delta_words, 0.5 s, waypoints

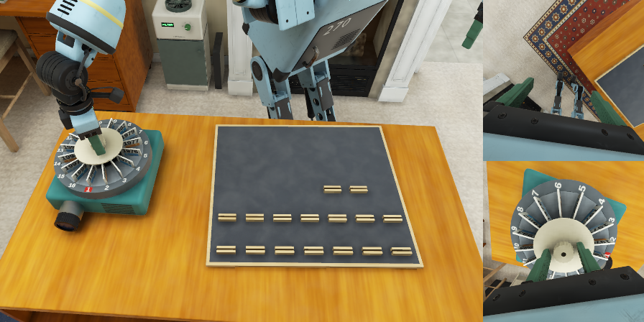R -349 671 568, 0 100 1, 44 1 -90, 51. L 605 534 802, 0 100 0, -83 0 -56, 110. Base. Camera 818, 0 80 60, 100 0 0

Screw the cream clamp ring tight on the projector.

R right 0 tipaway 0 close 8 B500500500
